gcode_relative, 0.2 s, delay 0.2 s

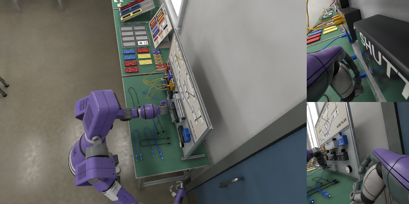R 475 -264 120, -10 86 -50, 80 37 47, 12, tips 18 28 106, 18 66 108, 6 43 74, -10 40 66. L 578 364 56, 33 2 -94, -4 -100 -3, 0, tips 18 -35 107, 19 -56 109, 7 -45 63, -10 -43 56. Base. Camera 167 -446 1576, 17 50 -85, 98 -19 8

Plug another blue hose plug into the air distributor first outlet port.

T1 G91 G1 X0.0 Y0.0 Z0.0 A0.0 B0.0 C0.0 S12.0
T2 G91 G1 X0.0 Y0.0 Z0.0 A0.0 B0.0 C0.0 S8.7
T2 M100 (thumb) 0.0 5.0 0.1
T2 M100 (index) -0.7 -5.8 -1.2
T2 M100 (middle) 0.0 1.2 1.2
T2 M100 (ring) 0.0 1.0 2.1
